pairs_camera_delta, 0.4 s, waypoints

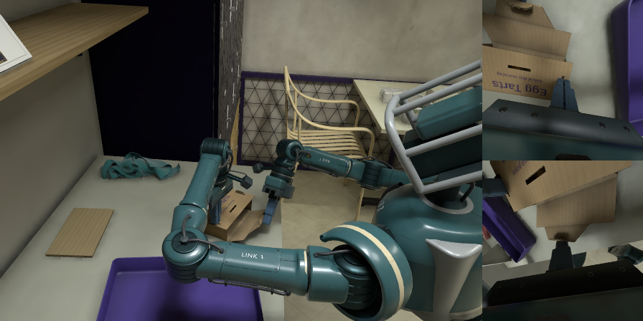R 73 168 1102, -31 95 -4, 37 16 92, 0. L -70 158 1067, -3 87 49, -47 42 -78, 1. Base. Camera 735, 4 -87 -49

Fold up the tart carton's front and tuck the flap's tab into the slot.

R: position x=-40 y=-44 z=+8 rotation rx=+0.2 ry=+0.2 rz=+0.4 grip=+1 | L: position x=+3 y=+3 z=+0 rotation rx=+0.4 ry=+0.1 rz=+1.1 grip=-1 | base forward=+0 left=+0 turn_left=+0.0
